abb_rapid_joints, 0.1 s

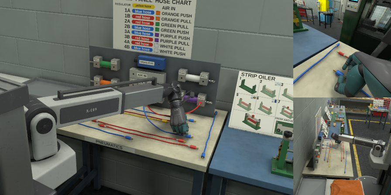R joints 17 85 212 -38 -101 148, 646 -331 17, 19 -36 -91, -93 -35 -5, 6, tips 17 30 104, 18 65 105, 6 36 86, -9 32 78, -18 32 70. Torso joints 574. Base. Camera -561 -793 719, 80 46 -38, 51 -86 4
MoveAbsJ [17.4,85.5,211.9,-37.7,-100.5,148.5], vmax, fine, tool0;
g_MoveTo 5.7;
Set_thumb [17.4,29.7,103.9];
Set_index [18.4,65.0,104.8];
Set_middle [5.9,35.9,86.3];
Set_ring [-8.8,31.6,78.4];
Set_little [-17.9,32.4,69.9];
Set_torso [574.3];
Set_base [0.0,0.0,0.0];

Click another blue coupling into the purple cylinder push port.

MoveAbsJ [17.5,86.9,216.1,-37.3,-103.1,149.5], vmax, fine, tool0;
Set_thumb [17.5,29.9,104.5];
Set_index [18.3,64.9,104.8];
Set_middle [5.8,36.0,86.6];
Set_ring [-8.8,31.4,77.6];
Set_little [-17.8,32.7,70.8];
